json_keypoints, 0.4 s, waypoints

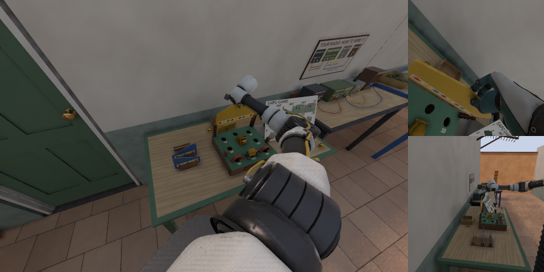R 400 -739 301, -14 -29 -95, 88 -48 2, 0, tips 15 40 124, 29 54 124, 4 56 125, -10 40 61, -20 38 55. Base. Head -46 46. Camera 48 -65 784, 48 -50 -72, -72 -70 0
{"arm": {"points": [416.5, -704.2, 414.5, 391.1, -734.6, 300.8, 408.6, -744.3, 301.2], "thumb": [14.9, 40.5, 124.5], "index": [29.0, 54.0, 124.3], "middle": [3.6, 55.8, 125.1], "ring": [-9.5, 39.8, 60.9], "little": [-20.5, 38.5, 54.8]}, "base": [0.0, 0.0, 0.000], "head": [-0.800, 0.801]}

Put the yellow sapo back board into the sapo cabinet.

{"arm": {"points": [418.0, -704.9, 377.2, 392.6, -735.3, 263.5, 410.1, -745.0, 263.9], "thumb": [20.2, 78.6, 102.5], "index": [20.0, 37.9, 117.0], "middle": [5.2, 38.3, 115.2], "ring": [-9.7, 40.1, 60.8], "little": [-20.0, 38.3, 54.7]}, "base": [0.0, 0.1, 0.000]}
